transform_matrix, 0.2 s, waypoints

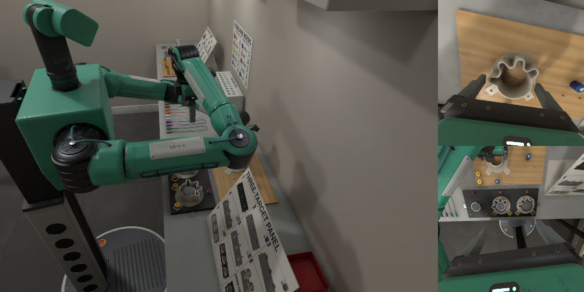R 423 30 367, 0 0 -100, 0 -100 0, 110. L 666 72 45, 0 0 -100, -15 -99 0, 110. Base. Camera 215 -825 900, 29 73 -62, 94 -34 3
right matrix: 1.000 0.000 -0.002 0.423 0.000 -1.000 -0.001 0.030 -0.002 0.001 -1.000 0.367; gripper: 0.110
left matrix: 0.988 -0.154 -0.002 0.666 -0.154 -0.988 0.001 0.072 -0.002 -0.001 -1.000 0.045; gripper: 0.110
base: 0.000 0.000 0.000

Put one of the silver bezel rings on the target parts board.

right matrix: 1.000 0.000 -0.001 0.423 0.000 -1.000 -0.001 0.030 -0.001 0.001 -1.000 0.367
left matrix: 0.971 -0.240 -0.003 0.662 -0.240 -0.971 0.001 0.075 -0.003 0.000 -1.000 0.079
